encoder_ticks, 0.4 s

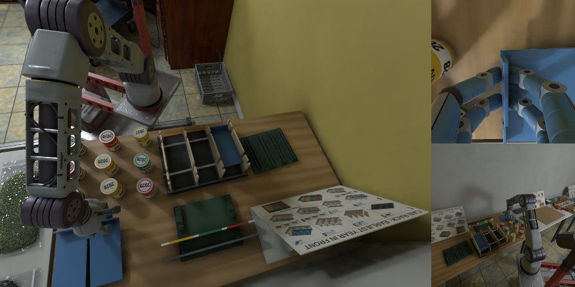R joints 72 32 91 0 57 -16, 507 -565 855, 0 1 -100, 57 -82 0, 0, tips 18 -6 146, 18 8 146, -18 8 146, -18 -7 145. Torso joints 261. Base. Camera 791 -529 1561, -6 47 -88, 93 34 12
2863,2416,3083,2052,2695,1863,0,18,-6,146,18,8,146,-18,8,146,-18,-7,145,261,0,0,2048

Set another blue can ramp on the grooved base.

2862,2394,3054,2051,2746,1864,0,18,19,130,18,-29,120,-18,-28,121,-18,26,122,261,0,0,2048
